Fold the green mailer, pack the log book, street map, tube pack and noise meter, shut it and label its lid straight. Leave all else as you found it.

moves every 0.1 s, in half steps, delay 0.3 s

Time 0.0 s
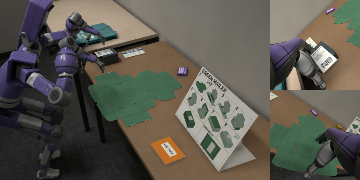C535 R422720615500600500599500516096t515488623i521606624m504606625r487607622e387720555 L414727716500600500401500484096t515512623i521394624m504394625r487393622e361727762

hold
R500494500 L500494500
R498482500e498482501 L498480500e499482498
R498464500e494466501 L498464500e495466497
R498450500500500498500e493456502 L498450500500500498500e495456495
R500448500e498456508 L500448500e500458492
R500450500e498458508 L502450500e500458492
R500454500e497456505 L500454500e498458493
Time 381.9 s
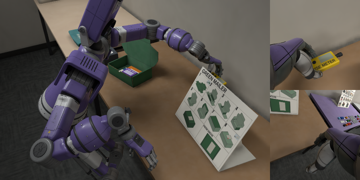C535 R489725447490599511588514454076t515501624i521592626m504592625r487593621e403700438 L594730598509599487414501450044t516485624i521426626m503427625r487428621e510672638

L424464491507468506500t500473494m501509498r500501500e499476504
L421478487506470508500
L422488483506474508500
L418494482505480505500
L414498481503486505500
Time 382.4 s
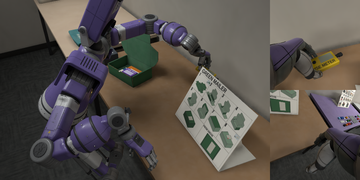C535 R489725447490599511588514454076t515501624i521592626m504592625r487593621e403700437 L577718599506600494430500429044t515485624i521426626m504427625r487427622e508666642

L410498480503488505500e497488503
L409498476503488505500e503466495
L413498468503488505500e510456484
L418500463503490505500e517462473
L422500456501500504500e516460467
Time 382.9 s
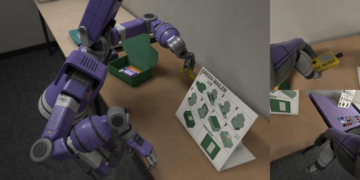C535 R489724448490599511588514454076t515501624i521592626m504592625r487593621e403700437 L555717594503600498442500419044t515485624i521426626m504426625r487427622e507665643

Re500500500 L425504455501510504500e517460465
L428506449500516502500e519454457
L427518453501516502500t502474495e519462447
L429510447500516500500e521452433
L431512446500514502500e524468430
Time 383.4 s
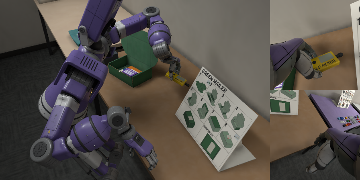C535 R489724447490599511588514454076t515501624i521592626m504592625r487593621e403699437 L537717585501600499443500418044t515485624i521426626m504426625r487427622e511654637

L455506464500508502500e515488454
hold
hold
hold
B500500501
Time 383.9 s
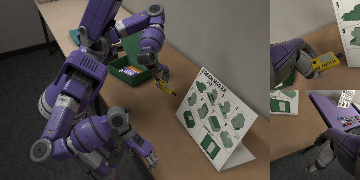C535 R489725447490599511588514454076t515501624i521592626m504592625r487593621e403700437 L519721573500600500433500426044t515486624i521426626m504427625r487427622e516646622

B499502506
L500500500t503473494 B496506515
B494511527
B491515538
L500500502 B488519548
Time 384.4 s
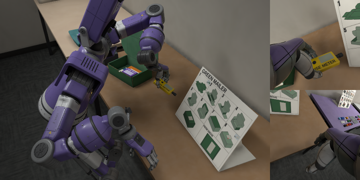C535 R490725448490599511588514455076t515501624i521592626m504592625r487593621e404700437 L519720574500600500434500425044t515486624i521426626m504427625r487427622e515646623

B486523557
B485525564
B483527571
B481529576
B480530579
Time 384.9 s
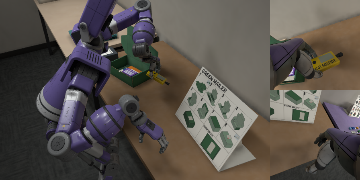C535 R501725472488599510594514470076t515501624i521592626m504592625r487593621e417700445 L509721600500600500447500415044t516485624i521426626m504427625r487427622e500647645

B479532583
B479532583
B480531580
B481529576
Lt501473495i499517496r501502499 B482527573
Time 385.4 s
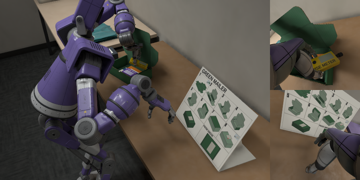C535 R512725514486599506599514498076t515501624i521592626m504592625r487593621e438700464 L483721640500600500474500404044t516485624i521426626m504427625r487427622e462647679

B484525567
B486523559
B488519550
Lm500508498r500501500 B490516540
B493512530
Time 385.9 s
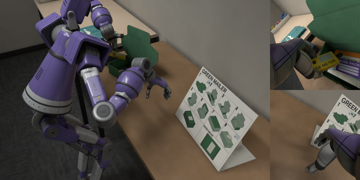C535 R510724555485599502596514524076t515501624i521592626m504592625r487593621e452700488 L449721669500600500500500400044t516486625i520426626m504427625r488428621e418647702

B496507517
B499502507
hold
hold
hold
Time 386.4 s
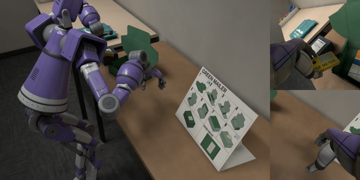C535 R506724572485599500593514535076t515501624i521592626m504592625r487593621e457700501 L432721678501600500511499401044t516486625i520426626m504427625r488427621e394647708

hold
L517500496499512496500
L537500491499526494500
L544500488500532492500t500473494i500517496r500501500
L540500487500532492500
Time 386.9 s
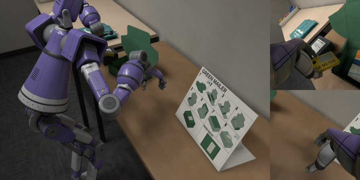C535 R506724572485599500593514535076t515501624i521592626m504592625r487593621e457700501 L433721678501600500511500401044t516486625i520426626m504427625r488427621e394647708

L538502487498532491500
L538504489498532491500
L538504489498532491500e496498501
L538504489498532491500e496498501
L538504487499532489500e495502503
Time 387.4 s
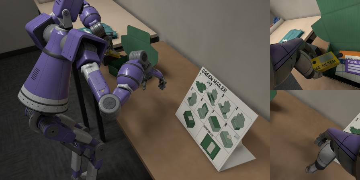C535 R506725572485599500593514535076t515501624i521592626m504592625r487593621e457700501 L443721675506600498485499401044t515486625i521426626m504427625r488427622e395647707

L538506487497532489500
L538512487497532489500
L538514487495530488500
L539520485493530488500
L538526487493530488500
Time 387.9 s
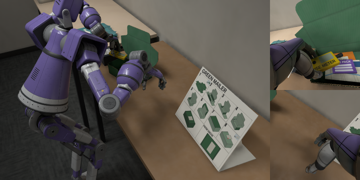C535 R506724572485599500593514535076t515501624i521592626m504592625r487593621e457700501 L455723671514599493454500411044t515485624i521426626m504427625r488427622e394648708

L536532488495530486500e492528508
L532536494495530486500e490528508
L528544497495528488500e485536511
L520552501495524488500t502473495e485546509
L516570502495520488500e488558507
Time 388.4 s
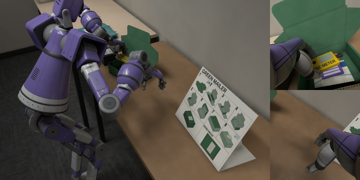C535 R506725572485599500593514535076t515501624i521592626m504592625r487593621e457700501 L465729667521596484432502427044t514485624i521426626m504427625r488427622e393654710

L512584501494516490500e491568504
L506556501495510495500e494546501
L500522502e496518501
Le498504501
hold
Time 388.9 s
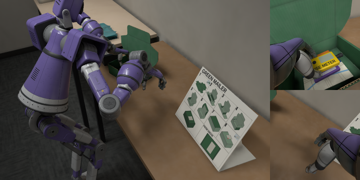C535 R506724572485599500593514535076t515501624i521592626m504592625r487593621e457700501 L470746667525594475419506442044t514486625i521426626m504427625r488427622e390667712

Lt503473494
hold
L502498499
L504498499
hold
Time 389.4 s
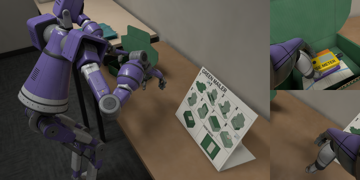C535 R506724572485599500593514535076t515501624i521592626m504592625r487593621e457701501 L470747667525593474419506442044t515486625i521426626m504427625r488427622e390669712

hold
hold
L498508500
L498514500
L498516500
L498512500
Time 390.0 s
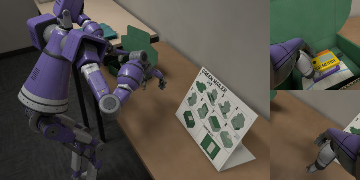C535 R506725572485599500593514535076t515501624i521592626m504592625r487593621e457701501 L470747667525593474419506442044t515485625i521426626m504427625r488427622e390669712

L498506500
hold
hold
hold
hold
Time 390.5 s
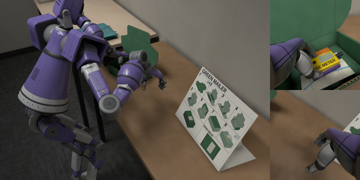C535 R506725572485599500593514535076t515501624i521592626m504592625r487593621e457701501 L470750667525593474419506442044t516485625i521426626m504427625r488427622e390671712

L498502500
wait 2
L500500500500500500500
hold
L500502500t501480496i500513497m500507498r500501500
Lt500493499i500504499m500502499r500501500
Lt500501500i500499500m500499500r500499500
Lt500501500i500499500m500498500r500498500
Lt500501500i500498500m500498500r500497500
Lt500502500i500498500m500498500r500497500
Lt500505500i500494500m500494500r500493500
Lt500508500i500489500m500489500r500488500
Lt499505500i500491500m500490500
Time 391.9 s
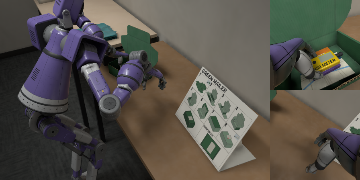C535 R506725572485599500593514535076t515501624i521592626m504592625r487593621e457701501 L470750667525593474419506442048t516488624i521424626m504425625r488425622e390672712

hold
hold
Lt500499500
hold
hold
